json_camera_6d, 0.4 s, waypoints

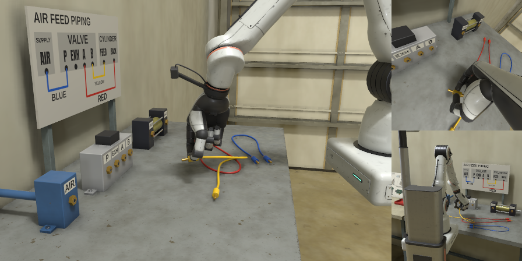R -7 84 967, -13 99 -9, -16 7 98, 0, tips 24 50 154, 26 80 157, 9 64 89, -14 61 80, -31 59 72. Camera 1232, 1 -97 -26
{"arm": {"position": [-0.007, 0.084, 0.967], "rotation": [-0.979, -0.145, -0.145, -0.157, 0.073, 0.985], "gripper": 0.000, "thumb": [0.024, 0.050, 0.154], "index": [0.026, 0.080, 0.157], "middle": [0.009, 0.064, 0.089], "ring": [-0.014, 0.061, 0.080], "little": [-0.031, 0.059, 0.072]}}

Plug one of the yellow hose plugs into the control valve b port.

{"arm": {"position": [-0.095, 0.065, 1.024], "rotation": [-0.937, -0.320, 0.138, 0.174, -0.087, 0.981], "gripper": 0.000, "thumb": [0.028, 0.064, 0.148], "index": [0.028, 0.065, 0.149], "middle": [0.009, 0.063, 0.090], "ring": [-0.015, 0.062, 0.079], "little": [-0.030, 0.059, 0.073]}}
